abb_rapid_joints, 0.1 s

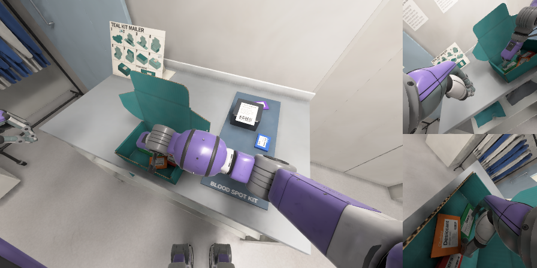R joints 59 0 -73 85 19 -62 6, 425 189 838, 24 -10 -97, 41 91 0, 40, tips 15 8 115, 14 84 117, 6 43 75, -10 40 66. L joints -3 50 52 108 88 -83 -36, 349 467 1034, 16 -8 -98, -88 44 -18, 0, tips 14 -46 123, 21 -51 124, 5 -47 123, -10 -43 56. Torso joints 482. Base. Head 0 54. Camera 132 0 1363, 58 0 -81, 0 -100 0
T_ROB_R: MoveAbsJ [59.1,-0.2,-72.9,85.0,18.9,-61.9,6.4], vmax, fine, tool0;
T_ROB_R: g_MoveTo 40.2;
T_ROB_R: Set_thumb [15.2,8.4,114.7];
T_ROB_R: Set_index [14.5,84.1,116.7];
T_ROB_R: Set_middle [6.4,43.1,74.6];
T_ROB_R: Set_ring [-10.2,40.0,66.4];
T_ROB_L: MoveAbsJ [-2.9,50.3,52.3,108.3,88.2,-82.8,-36.4], vmax, fine, tool0;
T_ROB_L: g_MoveTo 0.0;
T_ROB_L: Set_thumb [14.5,-46.1,123.2];
T_ROB_L: Set_index [21.2,-51.3,124.0];
T_ROB_L: Set_middle [5.4,-46.6,122.9];
T_ROB_L: Set_ring [-10.4,-43.0,55.7];
Set_torso [482.0];
Set_base [0.0,0.0,0.0];
Set_head [0.0,54.5];

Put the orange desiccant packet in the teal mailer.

T_ROB_R: MoveAbsJ [59.1,-0.2,-72.9,85.2,19.0,-62.1,6.4], vmax, fine, tool0;
T_ROB_R: g_MoveTo 40.5;
T_ROB_R: Set_thumb [15.2,8.4,117.7];
T_ROB_R: Set_index [15.5,86.1,119.8];
T_ROB_R: Set_middle [6.3,43.1,74.6];
T_ROB_R: Set_ring [-10.2,40.0,66.5];
T_ROB_L: Set_thumb [21.1,-82.3,100.5];
T_ROB_L: Set_index [19.1,-34.7,115.9];
T_ROB_L: Set_middle [4.4,-31.8,113.0];
T_ROB_L: Set_ring [-10.4,-42.5,56.0];
Set_base [0.0,0.2,0.0];
Set_head [0.2,54.4];
